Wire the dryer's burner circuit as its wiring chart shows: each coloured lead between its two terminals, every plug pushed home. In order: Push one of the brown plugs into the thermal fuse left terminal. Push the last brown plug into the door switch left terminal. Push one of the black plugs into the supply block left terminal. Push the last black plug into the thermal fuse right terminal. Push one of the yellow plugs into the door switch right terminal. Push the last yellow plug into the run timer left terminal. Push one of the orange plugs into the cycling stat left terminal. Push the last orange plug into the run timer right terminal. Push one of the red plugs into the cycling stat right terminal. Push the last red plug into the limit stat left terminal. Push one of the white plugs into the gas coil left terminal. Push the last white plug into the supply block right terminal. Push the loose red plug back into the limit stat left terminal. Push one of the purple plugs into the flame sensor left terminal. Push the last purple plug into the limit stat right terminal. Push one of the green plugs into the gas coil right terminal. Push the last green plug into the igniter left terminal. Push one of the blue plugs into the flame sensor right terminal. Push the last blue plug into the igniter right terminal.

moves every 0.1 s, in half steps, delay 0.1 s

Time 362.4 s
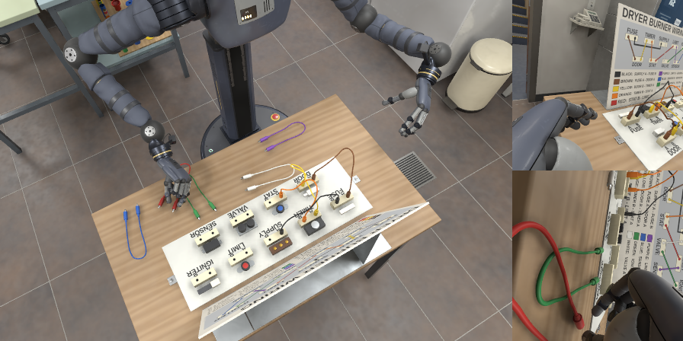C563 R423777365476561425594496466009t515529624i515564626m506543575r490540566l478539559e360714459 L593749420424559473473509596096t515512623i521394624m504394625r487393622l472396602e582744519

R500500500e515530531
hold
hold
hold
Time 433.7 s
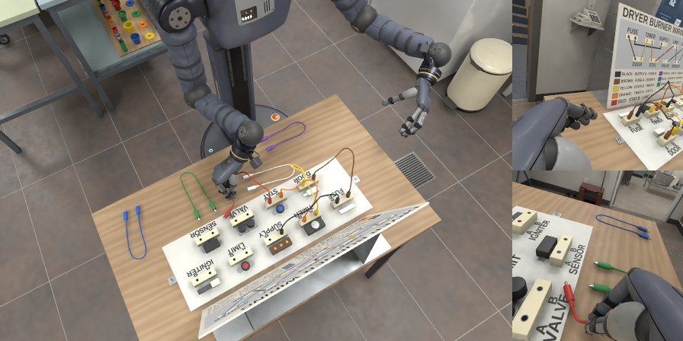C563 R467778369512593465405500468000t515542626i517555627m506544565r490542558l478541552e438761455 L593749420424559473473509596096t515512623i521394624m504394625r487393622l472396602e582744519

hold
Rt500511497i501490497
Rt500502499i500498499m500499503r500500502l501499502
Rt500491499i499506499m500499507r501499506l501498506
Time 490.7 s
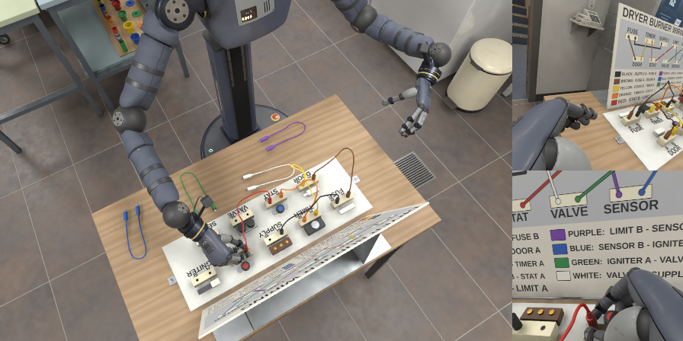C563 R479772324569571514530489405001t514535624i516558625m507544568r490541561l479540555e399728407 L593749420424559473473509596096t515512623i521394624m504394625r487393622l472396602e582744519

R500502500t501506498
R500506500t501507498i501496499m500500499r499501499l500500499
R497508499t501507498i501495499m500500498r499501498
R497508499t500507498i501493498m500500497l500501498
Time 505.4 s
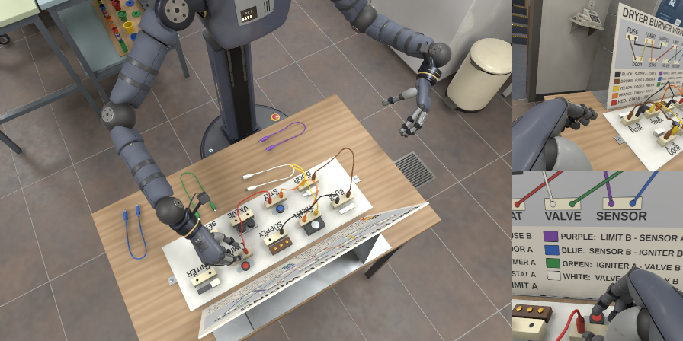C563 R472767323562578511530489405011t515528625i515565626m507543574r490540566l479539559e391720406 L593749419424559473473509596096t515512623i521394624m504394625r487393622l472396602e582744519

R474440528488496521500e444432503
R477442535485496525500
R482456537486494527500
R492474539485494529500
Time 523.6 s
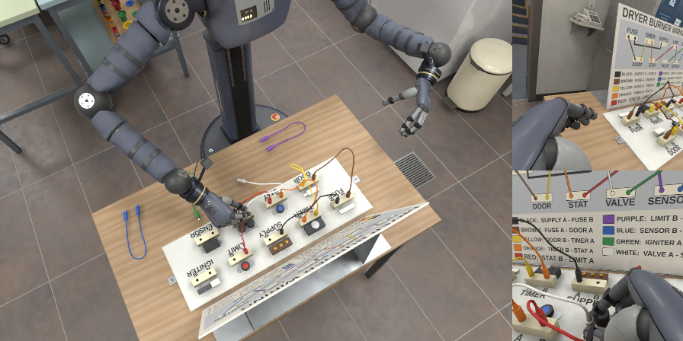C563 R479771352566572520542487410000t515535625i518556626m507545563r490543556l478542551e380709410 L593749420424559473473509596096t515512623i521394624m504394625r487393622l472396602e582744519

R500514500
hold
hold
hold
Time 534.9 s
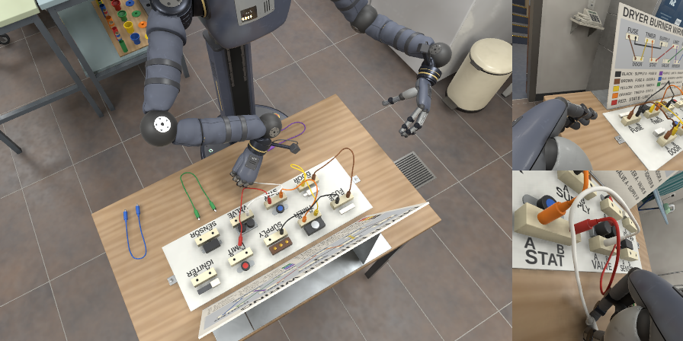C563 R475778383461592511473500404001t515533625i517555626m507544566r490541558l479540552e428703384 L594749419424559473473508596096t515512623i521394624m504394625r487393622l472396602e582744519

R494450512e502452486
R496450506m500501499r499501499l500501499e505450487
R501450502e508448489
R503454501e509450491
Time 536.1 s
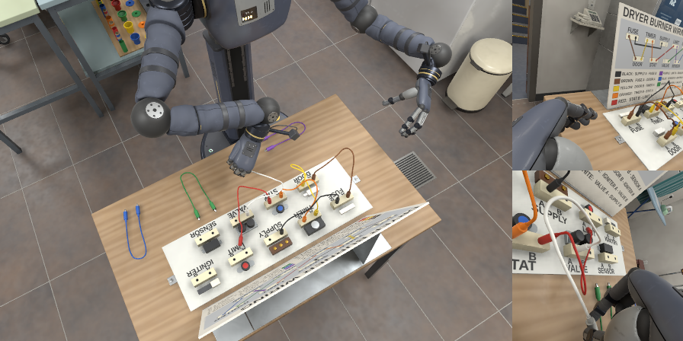C563 R475763383465593511475502403001t515533625i517555626m507545563r490542556l478542551e426688381 L594749420424559473473509596096t515512623i521394624m504394625r487393622l472396602e582744519

R493476477503484474500
R494472474502482472500
R495472476504482471500
R497472475504482471500
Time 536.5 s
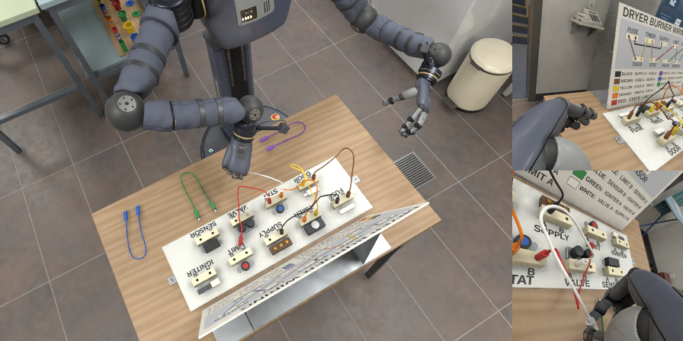C563 R474758378482598510489508401001t515533624i517555626m507545563r490542556l478542551e410683384 L593749420424559473473509596096t515512623i521394624m504394625r487393622l472396602e582744519

R497472475504482471500e423478528
R499476470504484471500
R501484466504484471500
R504488463504482471500
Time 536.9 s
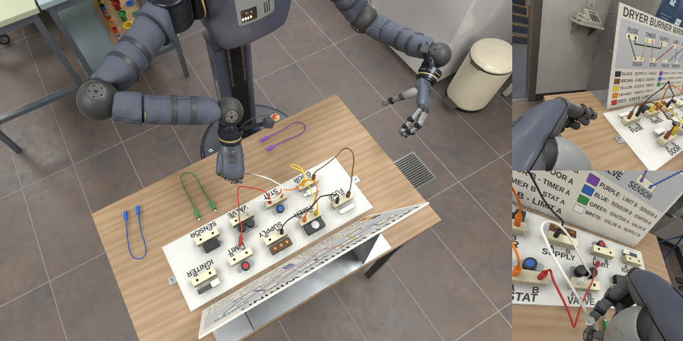C563 R475753371504599513506513401001t515533624i517555626m507545563r490542556l478542551e395680390 L593749420424559473473509596096t515512623i521394624m504394625r487393622l472396602e582744519

R505488460504482471500
R507490459504484471500
R507492459504484471500
R507492459503482470500
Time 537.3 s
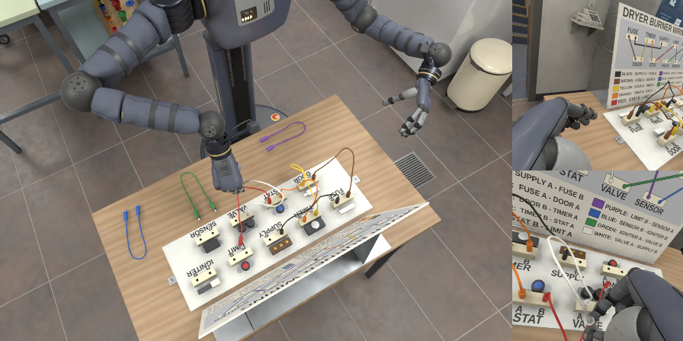C563 R477751364520597517519513403001t515533624i517555626m507545563r490542556l478542551e386680396 L593749420424559473473509596096t515512623i521394624m504394625r487393622l472396602e582744519

R508490461503482470500
R508490461504484471500
R507490459504484471500
R507490459504484471500
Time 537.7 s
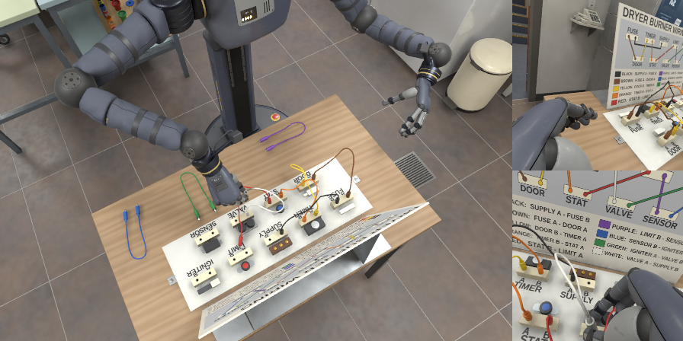C563 R480749355537590523534510407001t515533624i517555626m507545563r490542556l478542551e382681399 L593749420424559473473509596096t515512623i521394624m504394625r487393622l472396602e582744519

R508492456504482471500
R521504450502482472500
R532518442502484472500
R539530442503484474500
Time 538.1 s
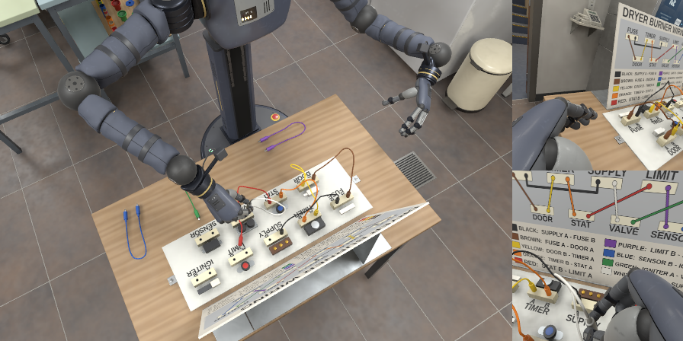C563 R484749345551580531547504412001t515533624i517555626m507545563r490542556l478542551e387685396 L593749420424559473473509596096t515512623i521394624m504394625r487393622l472396602e582744519

R539534442503484474500
R533540449501486475500
R528546458501490479500
R524552471502492486500
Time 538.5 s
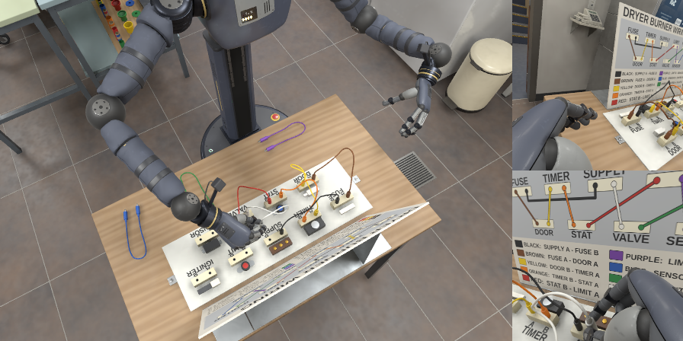C563 R492757334560570539556498417001t514534624i517555626m507545563r490542556l478542551e399701391 L593749419424559473473508596096t515512623i521394624m504394625r487393622l472396602e582744519

R522556481500494491500e554566501
R514544491500498496500
R506528499
R503514501
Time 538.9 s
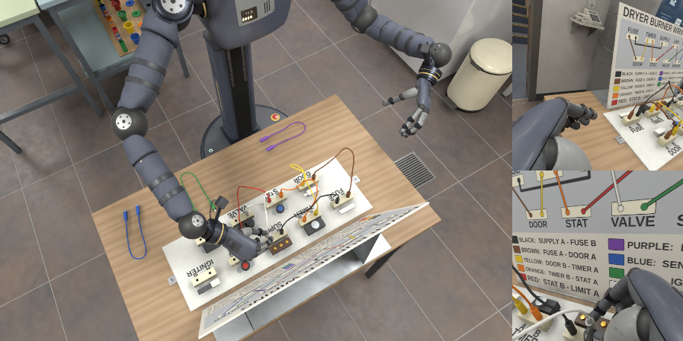C563 R495766331562567541558496419001t514534624i517555626m507545563r490542556l478542551e407710392 L594749419424559473473508596096t515512623i521394624m504394625r487393622l472396602e582744519

R501512502
R501510502
R503508501 L500500500
hold
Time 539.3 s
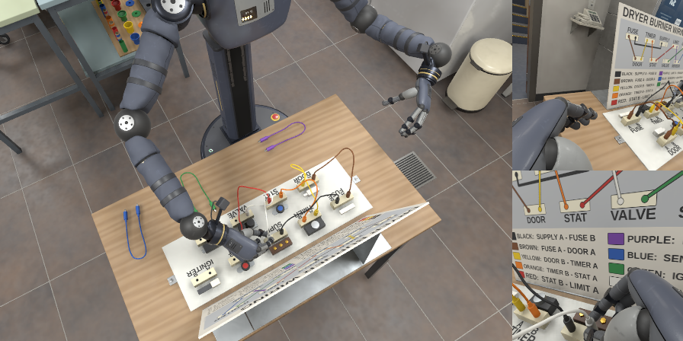C563 R495769331562567541558496419001t514534624i517555626m507545563r490542556l478542551e408712392 L593749419424559473473509596096t515512623i521394624m504394625r487393622l472396602e582744519

hold
hold
R501500502502500504500
R501502502505500506500
R503504501506500508500
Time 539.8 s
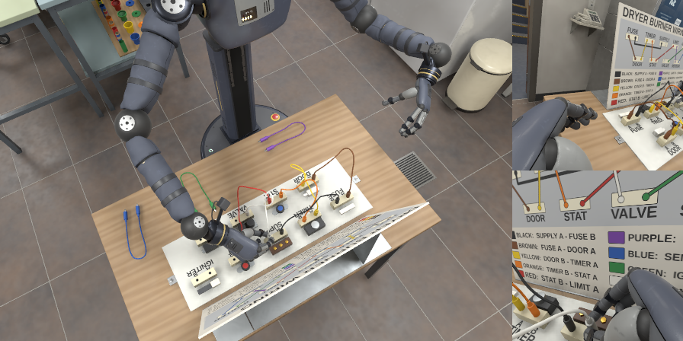C563 R496769332561568541558497419001t514534624i517555626m507545563r490542556l478542551e409711391 L593749420424559473473509596096t515512623i521394624m504394625r487393622l472396602e582744519

R503504501506500508500t503510497m500501499
hold
hold
hold
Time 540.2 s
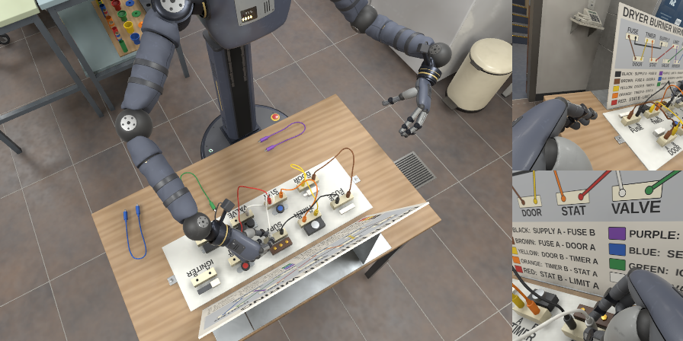C563 R496769332558568544558503419002t515534624i517555626m507546562r490542556l478542551e410710390 L593749420424559473473509596096t515512623i521394624m504394625r487393622l472396602e582744519

R497502499
hold
R498504501
R498506501
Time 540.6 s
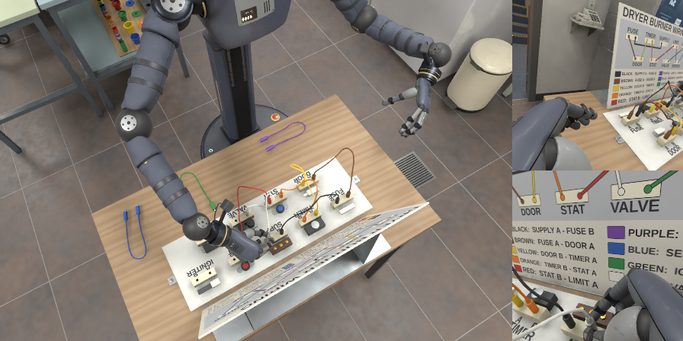C563 R496770332558569544558502419002t515534624i517555626m507546562r490542556l478542551e410710391 L593749420424559473473509596096t515512623i521394624m504394625r487393622l472396602e582744519

R498504501
hold
Rt502507498i500493498m500499501
Rt502505499i500495499m500499503r500500501l500499501
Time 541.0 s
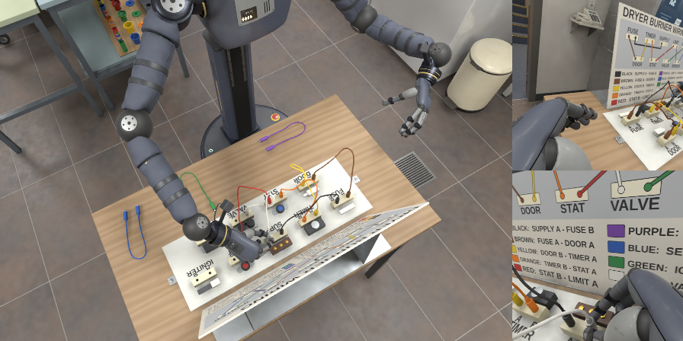C563 R495770332558568544558502419002t515534624i517555626m507545563r490542556l478542551e410711391 L593749420424559473473509596096t515512623i521394624m504394625r487393622l472396602e582744519

Rt502506499i500494498r500499502l500499502
R500504500t502507498i501492497
R500506500t502508498r500500501
R500508500t501509498
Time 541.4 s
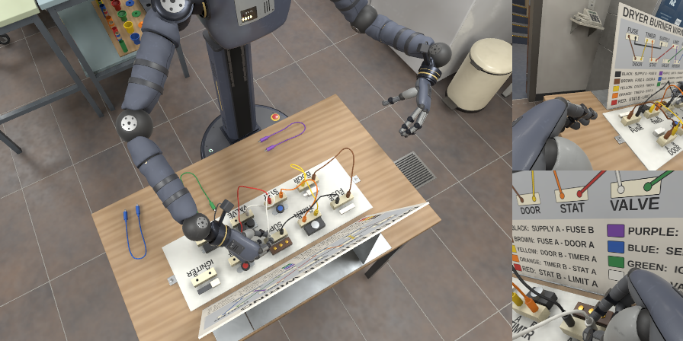C563 R495771332558568544558502419002t516533625i516555626m507545565r490541558l478541553e410711391 L593749420424559473473509596096t515512623i521394624m504394625r487393622l472396602e582744519

R500508500t501510497i501492497m500500499r500501499l501501499
R500508500t501512497i502490497
R501510502t501513496i502489496m500500498r500501498
R503510501t500514495i502487495l500500499
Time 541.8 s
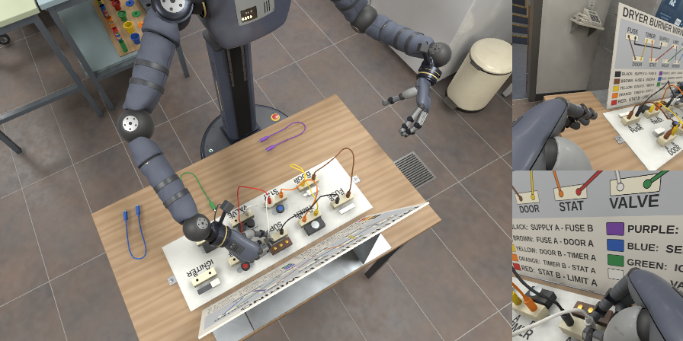C563 R495772332559568543558502418001t516534625i517555626m507545564r490543557l479542552e411711391 L593749420424559473473509596096t515512623i521394624m504394625r487393622l472396602e582744519

R504512503t500516495i502485494
hold
R501510502i503485494
hold
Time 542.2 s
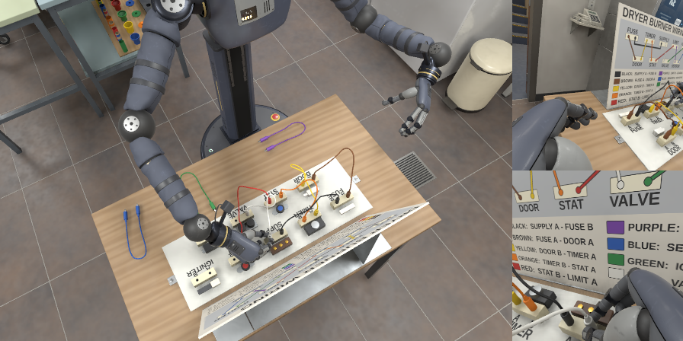C563 R496772332559568543558502418001t516534625i516555625m507545563r490543556l478541551e411712391 L593749420424559473473509596096t515512623i521394624m504394625r487393622l472396602e582744519

hold
R501510502
R501512502
R500514500
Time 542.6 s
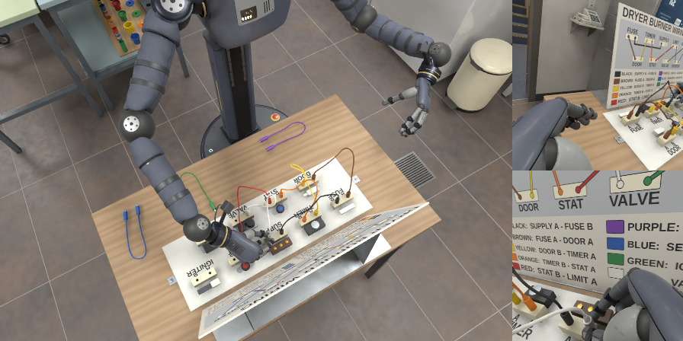C563 R496772332559568543558502418001t517534625i518555626m507545563r490543556l478541551e411712391 L593749420424559473473509596096t515512623i521394624m504394625r487393622l472396602e582744519

R500516500
hold
hold
hold
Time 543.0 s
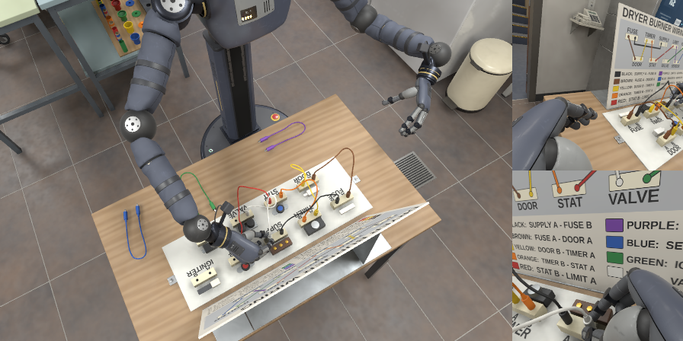C563 R495773331559568543558502418001t517534625i518554626m507545563r490543556l478541551e412713391 L593749420424559473473509596096t515512623i521394624m504394625r487393622l472396602e582744519

hold
R501510502t498516494
R501512502
hold
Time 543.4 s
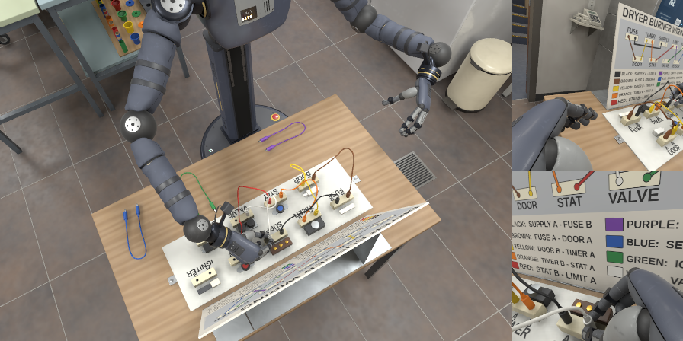C563 R495773331559568543558502418001t517534624i518555626m507545563r490543556l478541551e412713391 L593749420424559473473509596096t515512623i521394624m504394625r487393622l472396602e582744519

hold
R501508502
R501504502
R501502502
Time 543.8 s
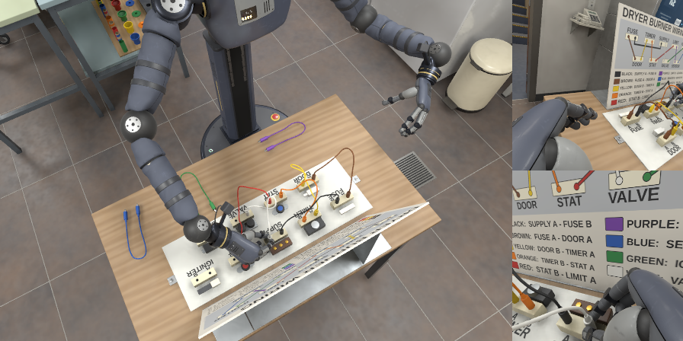C563 R495773332559568543558502418001t516534624i518555626m507545563r490543556l478541551e412713391 L593749420424559473473509596096t515512623i521394624m504394625r487393622l472396602e582744519

R501500502
R501496502
R501494502
R501494502t500513496i501487495m500501499
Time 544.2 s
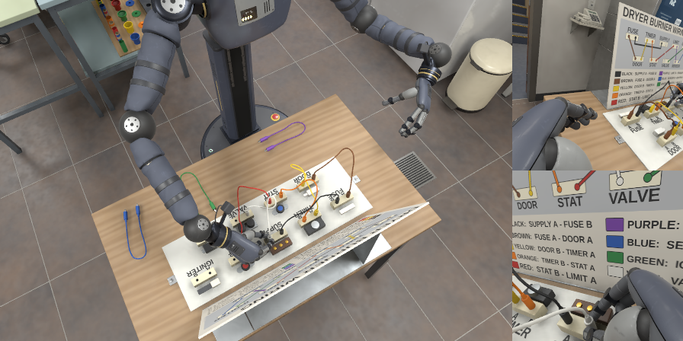C563 R495773332558569544558503419001t515534624i517555626m507545563r490543556l478541551e411712391 L593749419424559474473508596096t515512623i521394624m504394625r487393622l472396602e582744519

Rt500514496i501486495
Rt501516495i502484494
R500496500
Rt501512496i502488495
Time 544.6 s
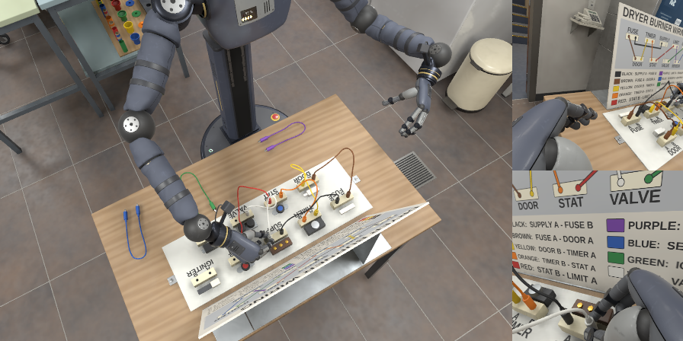C563 R495773332558569544558503419001t514534624i517555626m507546562r490543556l478541551e411712391 L593749419424559473473508596096t515512623i521394624m504394625r487393622l472396602e582744519

Rt501504499i500496499
Rt500499500i499501500
Rt500498500i499502500
Rt500497500i499503500
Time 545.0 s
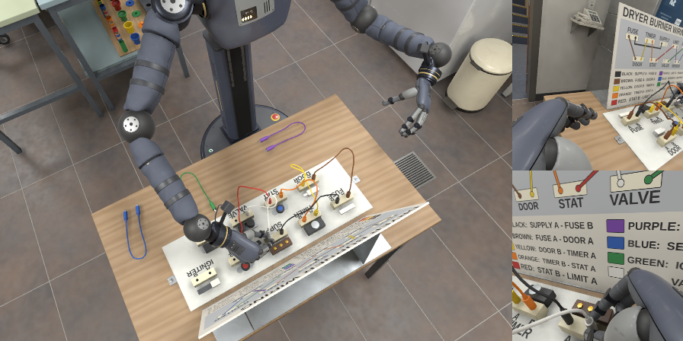C563 R496772332558569544558502419004t514532624i516557626m507546562r490543556l478541551e411712391 L593749420424559473473509596096t515512623i521394624m504394625r487393622l472396602e582744519

Rt500496500i499504500
Rt501494500i499508500m500498504r500499502l500499501
Rt501497500i499506499m500497505r500498506l500498505
Rt501500500m500499505r500498506l500499504
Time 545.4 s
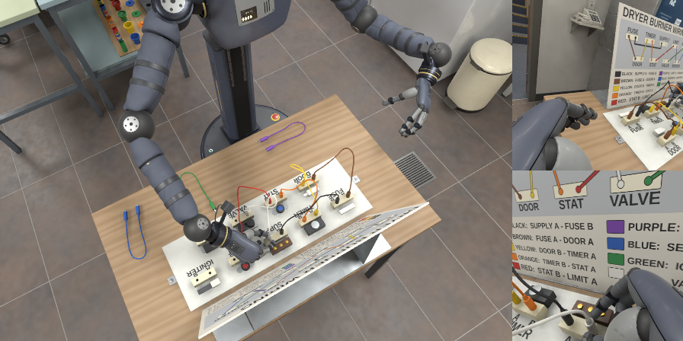C563 R496772332558568544558502419011t514527624i515563626m507544566r490541559l478540553e411712391 L593749420424559473473509596096t515512623i521394624m504394625r487393622l472396602e582744519

Rm500500503r500499503l500499503
Rm500500502r500500502l501500502
Rm500500502r500500502
Rm500500502
Rm500500502r500500502l500500502
Rm499500502r500500502
R500498500m499500502l500500502
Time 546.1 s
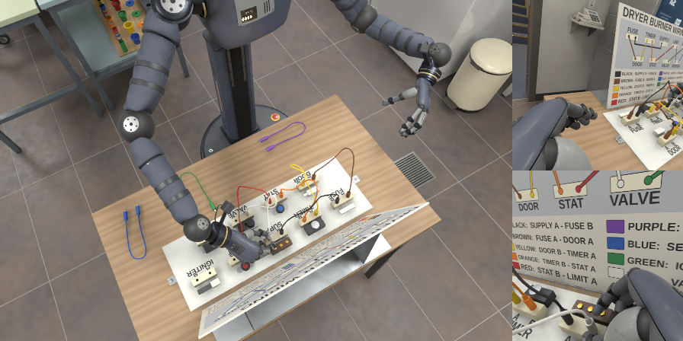C563 R496772332558569544558502419010t515529624i515565625m507543571r490541565l479540558e411712391 L593749420424559473473509596096t515512623i521394624m504394625r487393622l472396602e582744519

R496496497m500500502
R490492494m500500502
R484484490m500500502
R481480489498498501500m500501502
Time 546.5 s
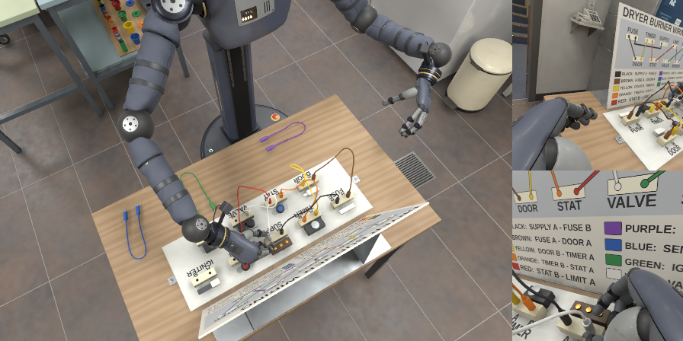C563 R493770330558569544558502419010t515529624i515565625m506543573r490541566l479540559e410711391 L593749420424559473473509596096t515512623i521394624m504394625r487393622l472396602e582744519

R480482492493494503500
R482484495486488509500
R486486498481484511500e490476494
R488486497478484510500
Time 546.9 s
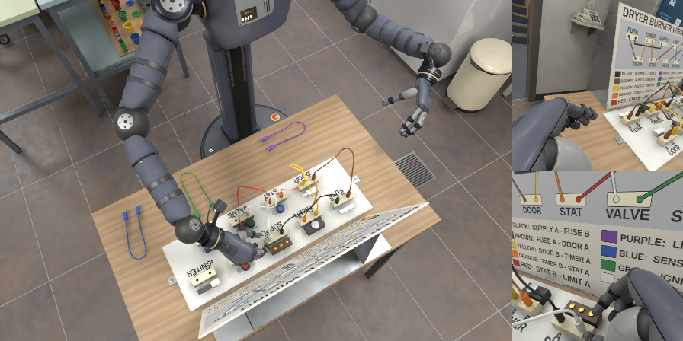C563 R489767329550577540565498424011t515529624i515565625m507544574r490541566l479540559e408707390 L593749420424559473473508596096t515512623i521394624m504394625r487393622l472396602e582744519

R490492498487490506500
hold
R500500500
hold
R500498500498500501500
